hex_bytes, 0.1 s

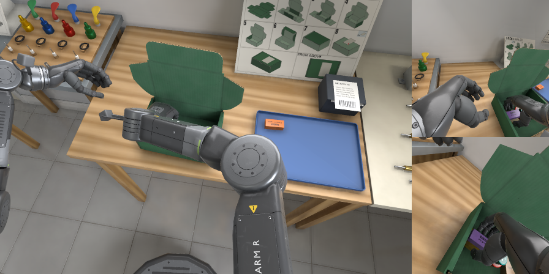R -154 693 399, 0 100 0, 23 0 97, 42, tips 15 19 125, 21 77 126, 4 74 125, -12 74 121, -27 76 109. L -301 561 451, 70 69 -17, -24 0 -97, 30, tips 15 -24 124, 21 -69 125, 4 -69 125, -12 -70 122, -27 -71 109. Base. Camera 1528, -1 89 46, 100 1 0

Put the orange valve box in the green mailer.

800800800800800800937800800800800800800800800800800800800800800800800800800800800800B0D800800800800800800800800800800800800800800800800800800
